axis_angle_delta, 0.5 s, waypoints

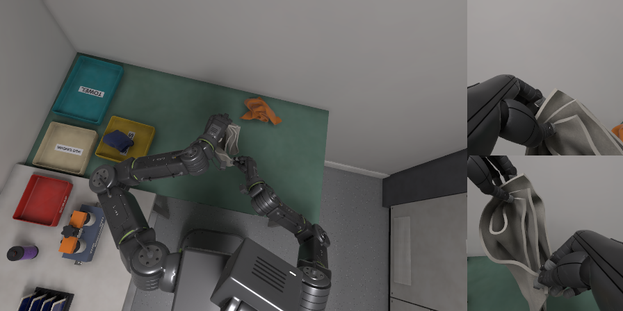R 442 34 283, 27 75 -60, 96 -24 14, 0, tips 12 36 105, 14 47 107, 2 40 106, -11 39 102, -24 40 92. L 538 85 378, 55 -21 -81, -77 23 -59, 3, tips 11 -34 103, 21 -49 106, 4 -49 106, -11 -43 103, -23 -43 92. Base. Camera 156 92 1213, 31 -6 -95, 15 -98 11

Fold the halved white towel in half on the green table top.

right position: 0.1 -0.1 1.2; rotation: -0.74 -0.57 -0.37 2.2; thumb: 0.3 2.7 -1.1; index: 0.2 -1.6 -0.6; middle: 0.2 -0.8 -0.4; ring: 0.0 0.1 0.0; little: 0.0 0.1 0.0
left position: 0.0 0.0 0.0; gripper: 0.0; thumb: 0.5 -2.3 -1.1; index: -0.4 1.6 -0.7; middle: 0.0 0.9 -0.5; ring: 0.0 0.1 -0.1; little: 0.0 0.0 0.0
base: 0.0 0.0 0.0
